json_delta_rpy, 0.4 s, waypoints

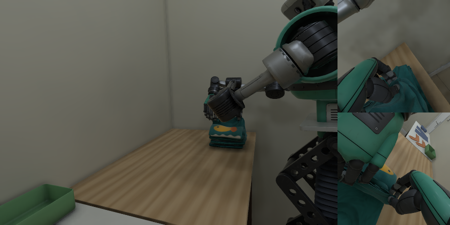R 509 -139 940, 0 0 -100, -30 95 0, 2, tips 16 43 123, 21 61 126, 4 59 125, -13 53 122, -27 55 109. L 386 -175 940, 0 0 -100, -29 96 0, 3, tips 16 -42 122, 20 -61 126, 5 -58 125, -13 -54 122, -28 -56 110. Base. Camera -31 906 1160, 63 -76 -15, -77 -63 -6

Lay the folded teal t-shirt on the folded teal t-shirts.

{"right": {"position": {"x": 4.6, "y": -18.2, "z": -15.7}, "rotation": {"roll": -0.1, "pitch": -0.1, "yaw": 0.0}, "grip": 0.00, "thumb": {"thumb_x": 1.7, "thumb_y": 19.6, "thumb_z": -9.0}, "index": {"index_x": -0.2, "index_y": -15.1, "index_z": -5.4}, "middle": {"middle_x": 0.3, "middle_y": -7.6, "middle_z": -3.3}, "little": {"little_x": 0.1, "little_y": 0.0, "little_z": 0.0}}, "left": {"position": {"x": 5.4, "y": -18.5, "z": -15.7}, "rotation": {"roll": -0.1, "pitch": -0.1, "yaw": 0.0}, "grip": 0.00, "thumb": {"thumb_x": 1.6, "thumb_y": -18.4, "thumb_z": -8.3}, "index": {"index_x": -0.4, "index_y": 15.8, "index_z": -5.9}, "middle": {"middle_x": -0.4, "middle_y": 5.7, "middle_z": -2.4}, "ring": {"ring_x": 0.1, "ring_y": 0.4, "ring_z": -0.2}, "little": {"little_x": 0.1, "little_y": 0.0, "little_z": 0.0}}}
